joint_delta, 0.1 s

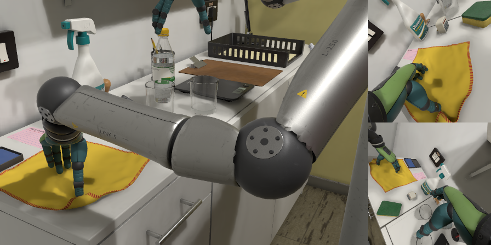R joints 69 25 -63 116 48 -93 53, 494 0 250, 0 0 -100, 91 41 0, 96, tips 15 -12 123, 21 106 124, 4 106 125, -13 107 122, -28 104 102. L joints 26 45 -22 81 72 -66 -42, 566 344 13, -1 1 -100, -69 73 2, 96, tips 15 3 124, 20 -112 120, 4 -111 121, -13 -95 122, -27 -96 107. Camera 102 898 424, 36 -85 -39, -92 -40 1

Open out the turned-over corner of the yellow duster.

L489510507506508499496500t501511498i501508505m500496502r500491499l499492495
